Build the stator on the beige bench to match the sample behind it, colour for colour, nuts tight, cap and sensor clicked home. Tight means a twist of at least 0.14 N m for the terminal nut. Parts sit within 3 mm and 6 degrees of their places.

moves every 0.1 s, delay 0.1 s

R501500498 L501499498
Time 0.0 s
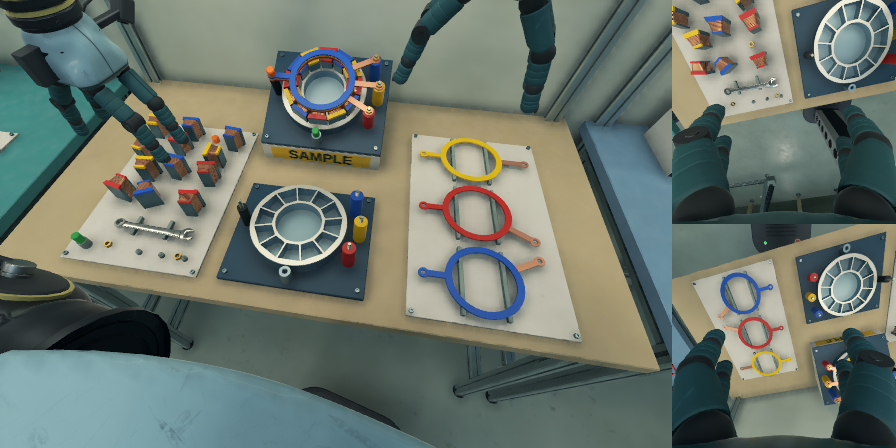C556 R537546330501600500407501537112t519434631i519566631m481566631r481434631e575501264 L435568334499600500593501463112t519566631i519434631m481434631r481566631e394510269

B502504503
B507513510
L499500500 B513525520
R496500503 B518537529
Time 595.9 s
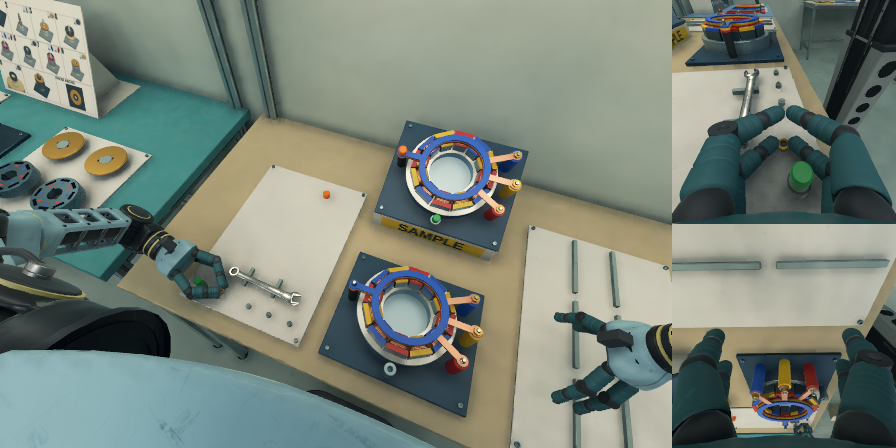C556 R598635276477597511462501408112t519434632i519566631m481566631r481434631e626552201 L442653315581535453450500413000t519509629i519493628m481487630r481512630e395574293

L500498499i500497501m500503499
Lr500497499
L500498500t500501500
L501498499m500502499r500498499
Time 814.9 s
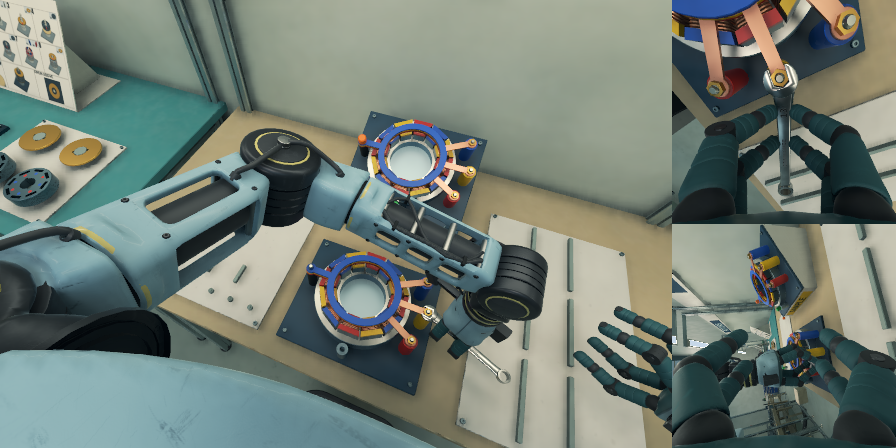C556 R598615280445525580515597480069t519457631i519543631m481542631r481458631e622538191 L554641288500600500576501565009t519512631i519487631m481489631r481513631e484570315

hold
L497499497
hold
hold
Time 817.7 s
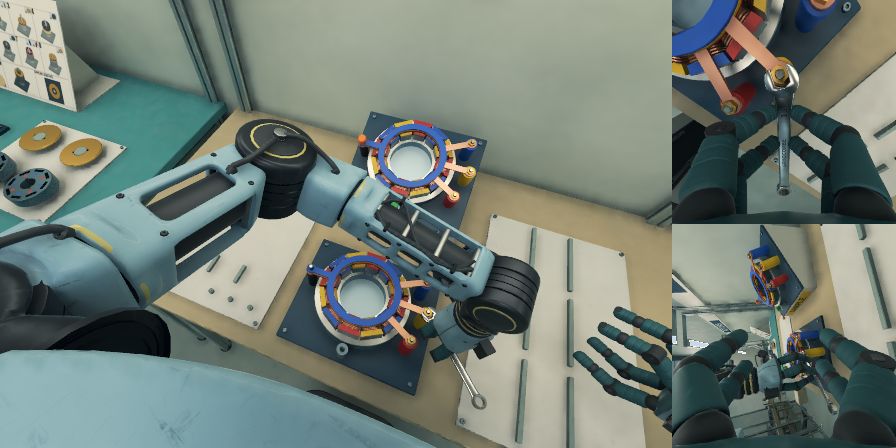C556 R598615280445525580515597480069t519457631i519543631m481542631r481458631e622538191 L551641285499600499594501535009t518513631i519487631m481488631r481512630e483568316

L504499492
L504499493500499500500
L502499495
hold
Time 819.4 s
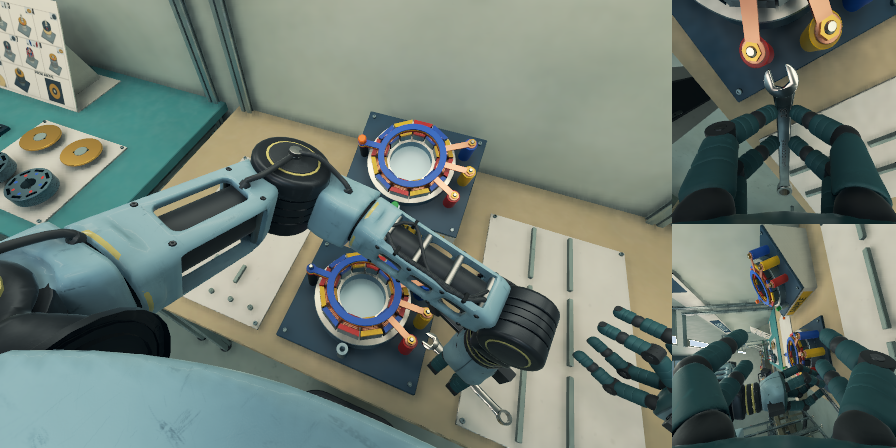C556 R598615280445525580515597480069t519457631i519543631m481542631r481458631e622538191 L552642276500600499577501564009t518512631i519487631m481488631r481512630e487571313

L492500500
L494500501
L496500501
L497500500
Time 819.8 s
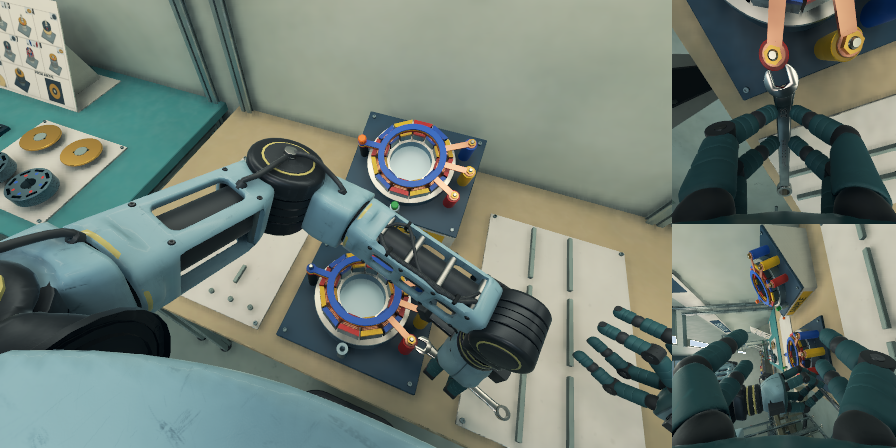C556 R598615280445525580515597480069t519457631i519543631m481542631r481458631e622538191 L549642275500600499570501572009t518512631i519487631m481488631r481512630e485572314

hold
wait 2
L497500500
Lm500521489r500478489
L496500500
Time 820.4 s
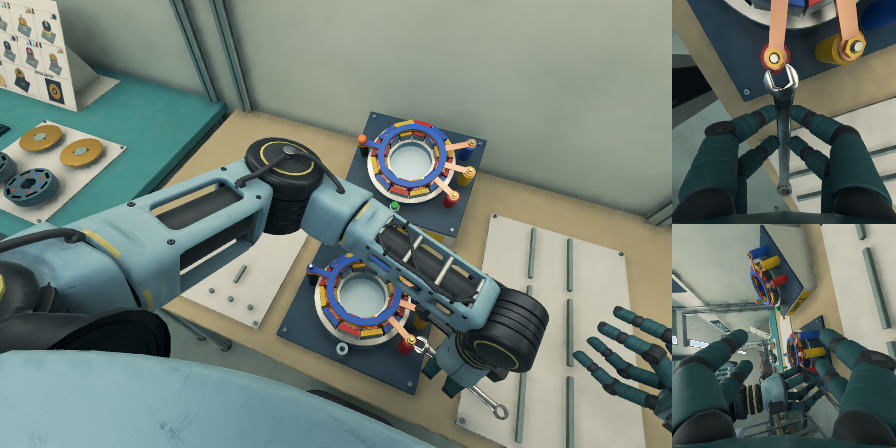C556 R598615280445525580515597480069t519457631i519543631m481542631r481458631e622538191 L549642275500600499570501572009t518512631i519487631m481488631r481512630e485572314

hold
hold
hold
L497499500
L497500501
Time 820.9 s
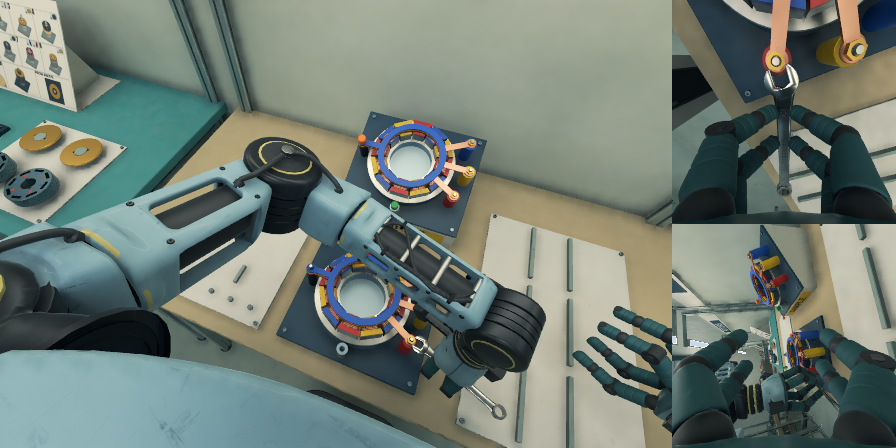C556 R598615280445525580515597480069t519457631i519543631m481542631r481458631e622538191 L548643276500600499570501572009t518512631i519487631m481488631r481512630e484572315

L496499501
L495499502
hold
L497499500
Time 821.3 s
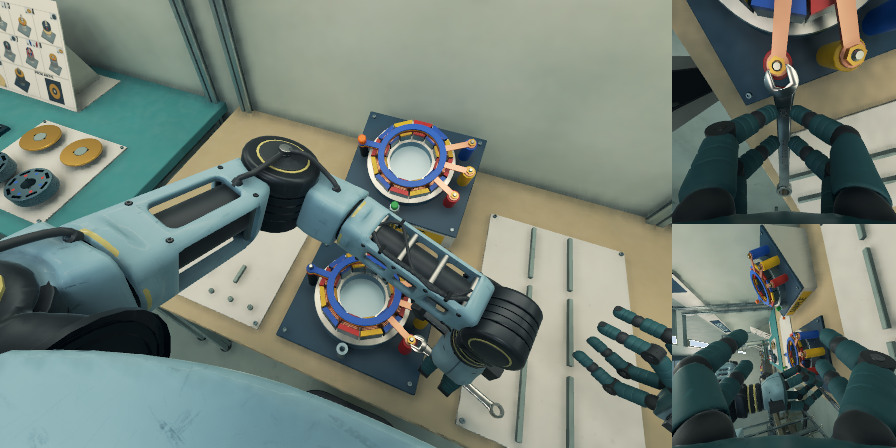C556 R598615280445525580515597480069t519457631i519543631m481542631r481458631e622538191 L548642276500600499570501572009t518512631i519487631m481488631r481512630e484572315

hold
hold
L497500500
L496500501
L495500501
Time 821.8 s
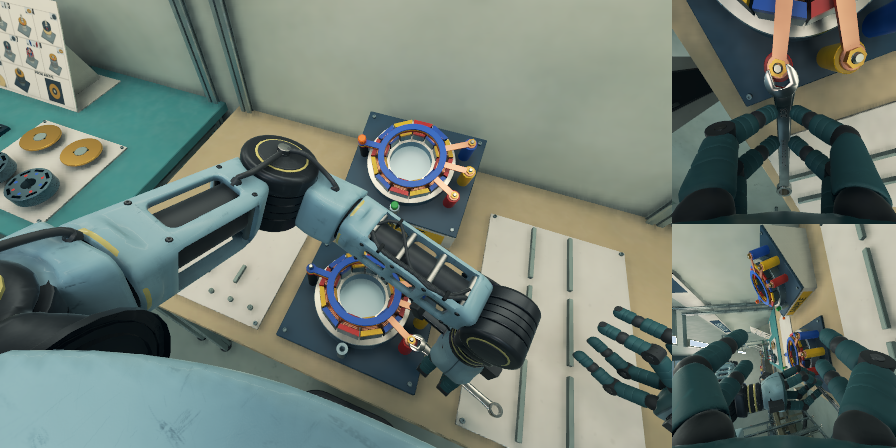C556 R598615280445525580515597480069t519457631i519543631m481542631r481458631e622538191 L547643276500600499570501572009t518512631i519487631m481488631r481512630e483572315

L494499502
L494499502
L495499501
L496499500500502500500
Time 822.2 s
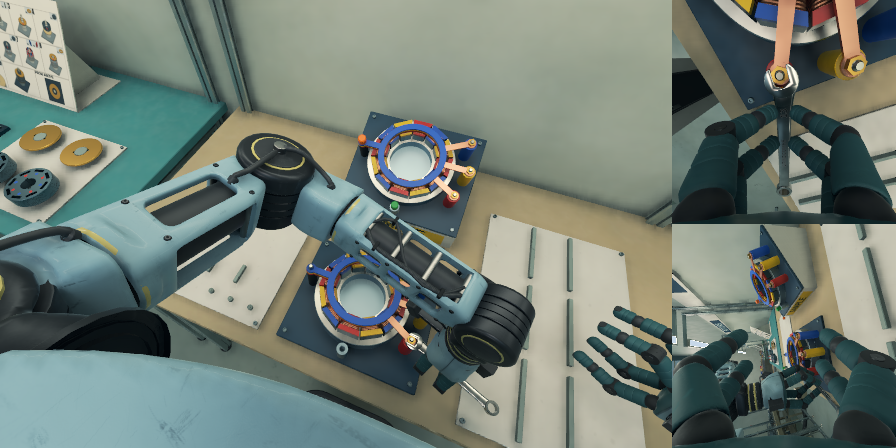C556 R598615280445525580515597480069t519457631i519543631m481542631r481458631e622538191 L546643277500600499570501572009t518512631i519487631m481488631r481512630e482572316

L496499498500504500500
L496499497500507500500
L496499496500509500500
L496499495500510500500
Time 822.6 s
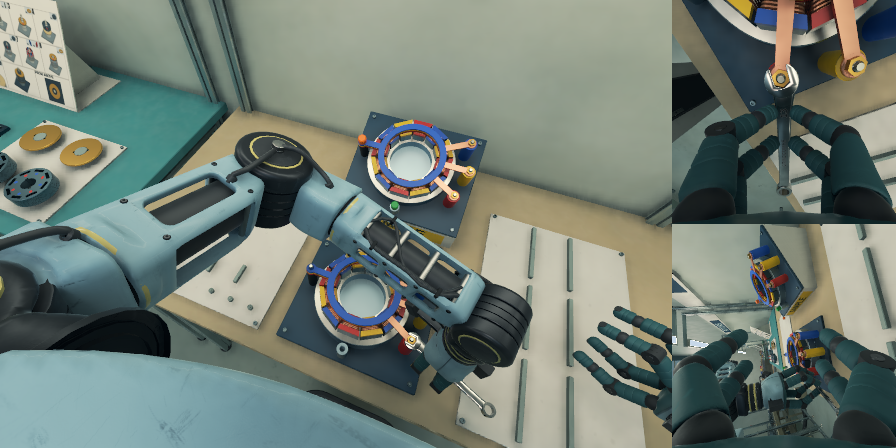C556 R598615280445525580515597480069t519457631i519543631m481542631r481458631e622538191 L545643277499600499573501568009t518512631i519487631m481488631r481512630e482572316

L496499495500511500500
L495499495500511500500
L495500495500511500500t501485493m499521489
L494500495500511500500
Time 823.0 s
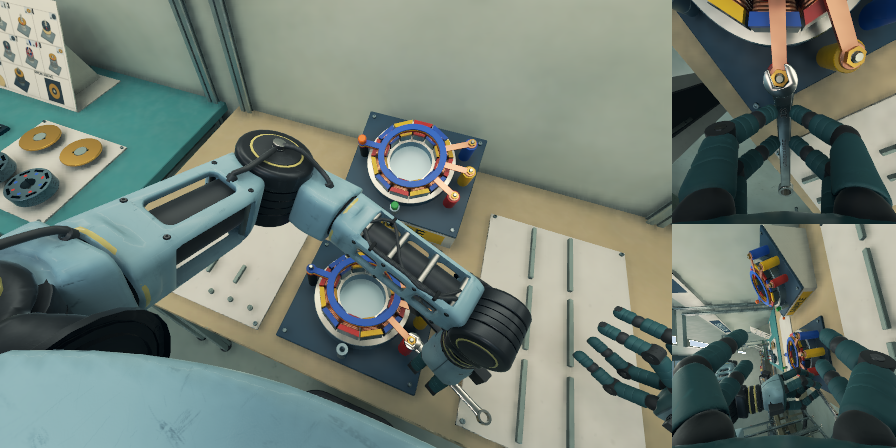C556 R598615280445525580515597479069t519457631i519543631m481542631r481458631e622538191 L544642275499600499581501559009t519512631i519487631m481489630r481513631e482571316

L494500495500511500500
L494499496499509500500
L495499497499507500500e500495502
L496499497500505500500
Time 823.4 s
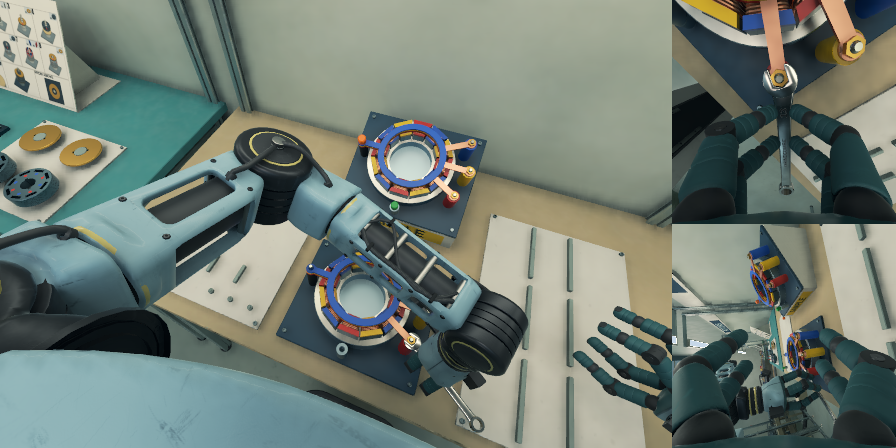C556 R598615280445525580515597480069t519457631i519543631m481542631r481458631e622538191 L543642275499600499586501550009t519512631i519487631m481489630r481513631e481571317

hold
L497499498
hold
hold
L496500498500503500500
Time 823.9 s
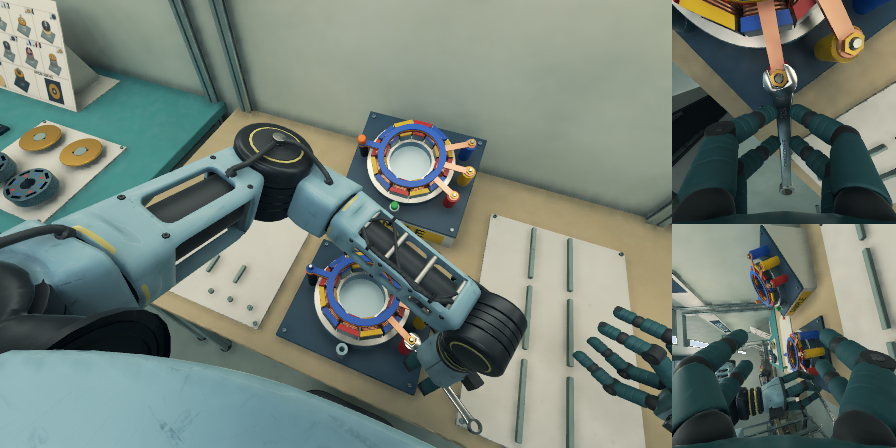C556 R598615280445525580515597480069t519457631i519543631m481542631r481458631e622538191 L543642275499600500588501548009t519512631i519487631m481489630r481513631e481570317

L495500497500505500500
L494500496500508500500
L493500496499510500500
L493500496499510500500
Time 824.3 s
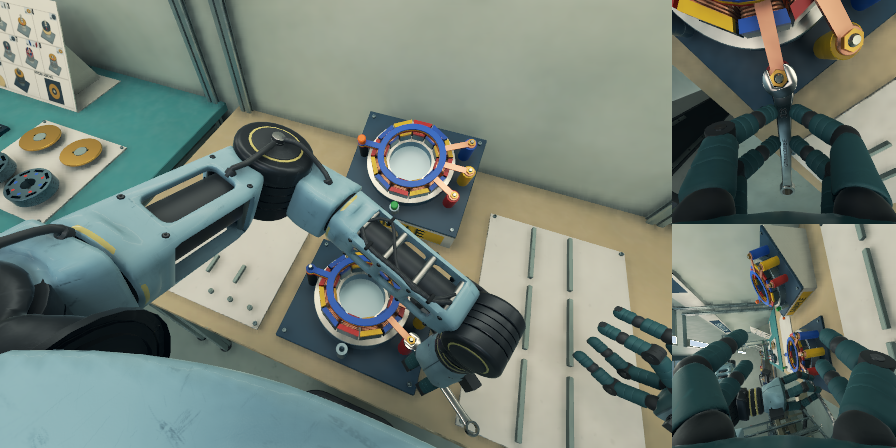C556 R598615280445525580515597480069t519457631i519543631m481542631r481458631e621538191 L542643274499600500591501542009t519512631i519487631m481489630r481513631e481569317

L493499496500508500500
L494499497500506500500
hold
L496500498
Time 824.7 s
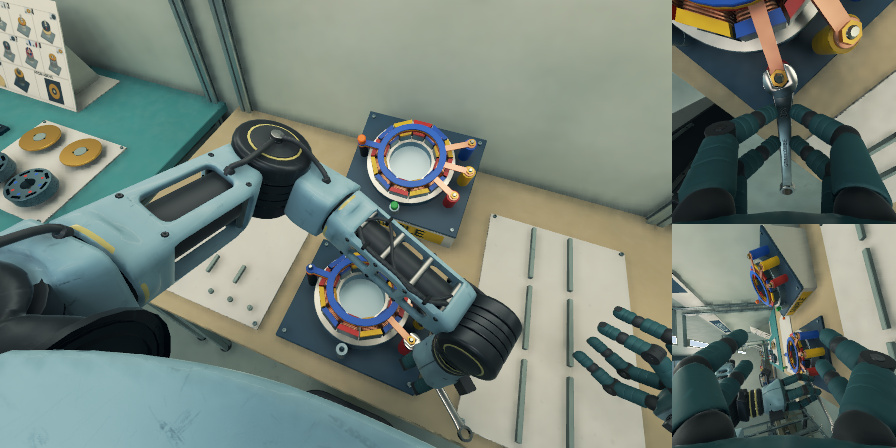C556 R598615280445525580515597480069t519457631i519543631m481542631r481458631e621538191 L541642274500600499593501536009t519512631i519487631m481489630r481513631e481569318

Lt499485493m500519490
hold
hold
L498499499500497500500
L499499499500495500500
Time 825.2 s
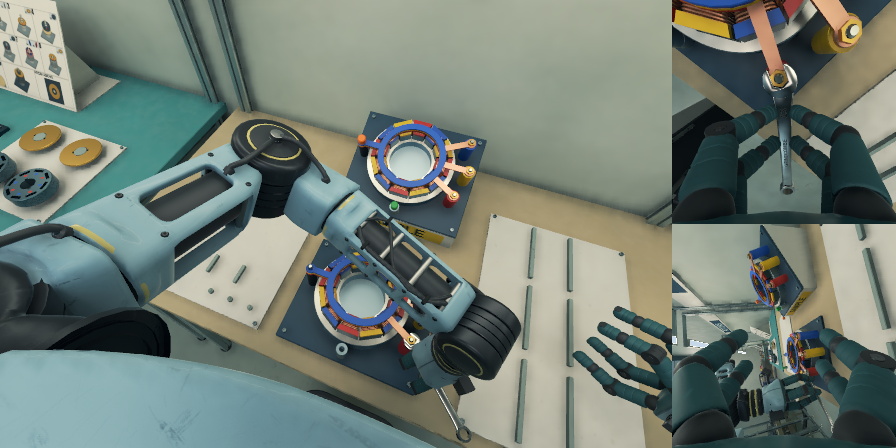C556 R598615280445525580515597480069t519457631i519543631m481542631r481458631e621538191 L541643274500600499594501535009t519512631i519487631m481489630r481513631e481569318

L500499500500492500500
L501499500500492500500
L502499498
L504499496500496500500
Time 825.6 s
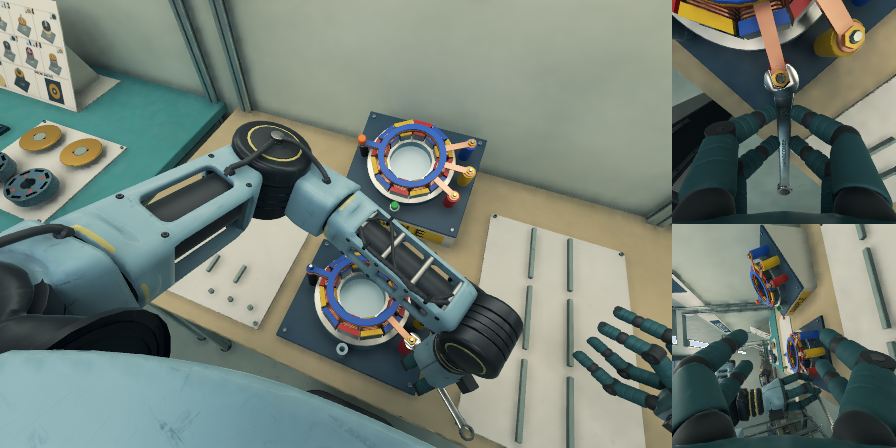C556 R598615280445525580515597480069t519457631i519543631m481542631r481458631e622538191 L542642274500600499590501543009t519512631i519487631m481488630r481512631e481569317

L505499494
L505499493
L505499493500499500500
L504499493
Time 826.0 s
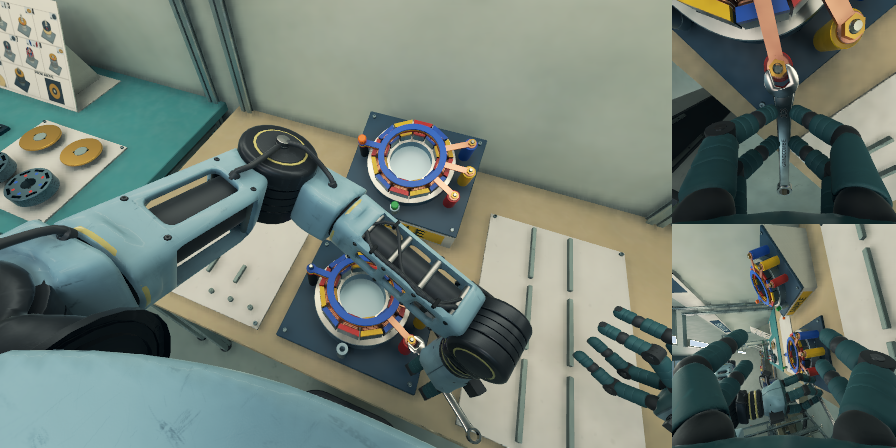C556 R598615280445525580515597480069t519457631i519543631m481542631r481458631e622538191 L544642273499600499590501544009t519512631i519487631m481488630r481512631e483570316

hold
hold
hold
hold
L501493499500498500500
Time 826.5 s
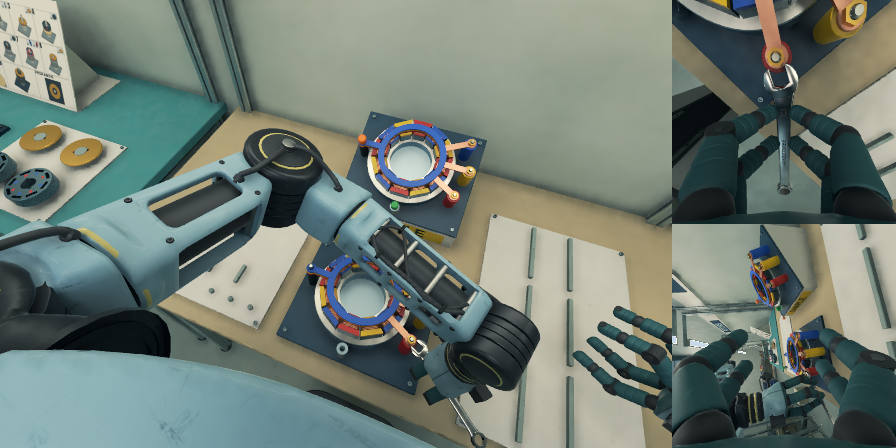C556 R598615280445525580515597480069t519457631i519543631m481542631r481458631e622538191 L545642271499600499589501545009t519512631i519487631m481488630r481512631e485570315

L502487498500497500500
L502482497500494500500
L501481498500492500500
L500482499500488500500
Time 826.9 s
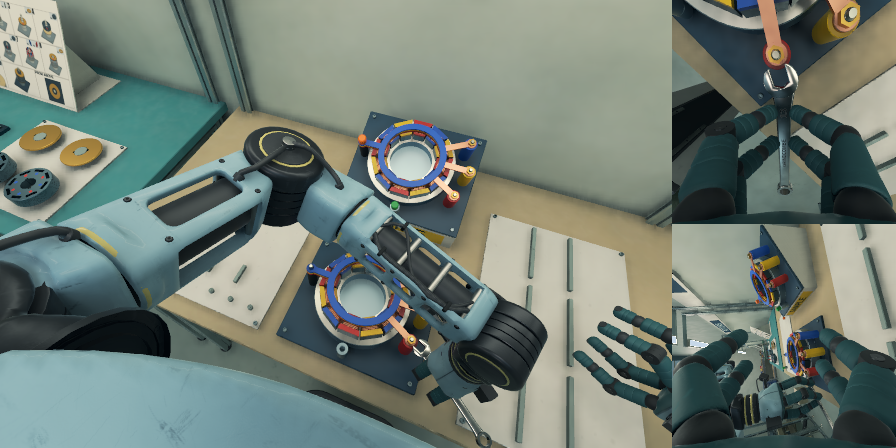C556 R598615280445525580515597480069t519457631i519543631m481542631r481458631e622538191 L546639271499600499588501548009t519512631i519487631m481488630r481512631e485569315

L498485501500484500500
L495488503500479500500
L492489506500476500500
L488490509500475500500
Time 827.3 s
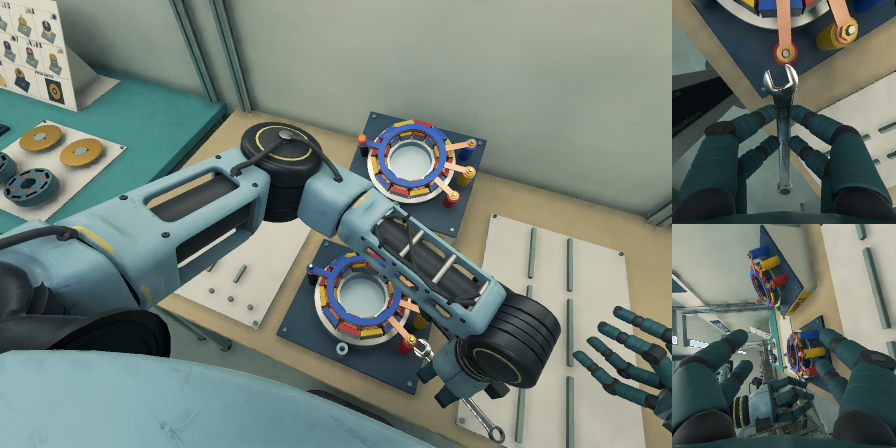C556 R598615280445525580515597480069t519457631i519543631m481542631r481458631e622538191 L545634271500600499578501563009t519512631i519487631m481488630r481512631e484568317

L484491512500474500500
L481493514500474500500
L479494516500474500500
L478495516500474500500
